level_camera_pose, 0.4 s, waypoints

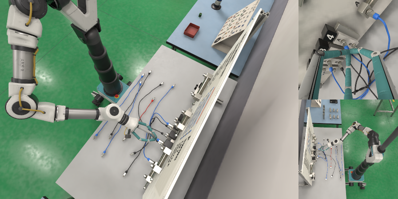R 49 899 147, 77 53 -35, -49 85 21, 0, tips 0 0 196, 4 6 199, -7 4 199. Base. Camera 1038, 2 92 39, 100 -2 0
R512725287577553465451585521000t500500500i500500500m500500500 B500500500

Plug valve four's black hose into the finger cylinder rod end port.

R510725288578552465452585521000t500497503i497494500m504497500
